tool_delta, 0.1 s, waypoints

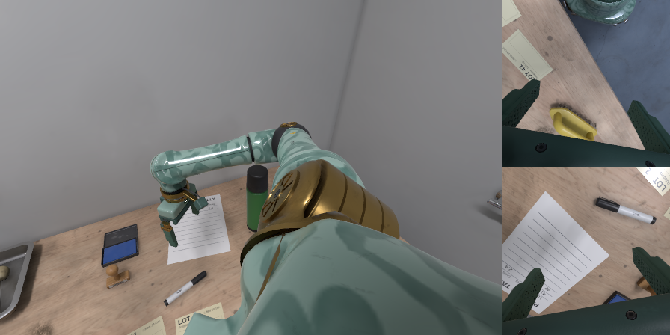R -192 514 426, 0 100 1, -30 1 -95, 110. L -299 475 36, 0 100 0, -31 0 -95, 110. Camera 686, 0 58 81, 100 0 0

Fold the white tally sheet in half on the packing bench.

R489464502500500485500 L500500500
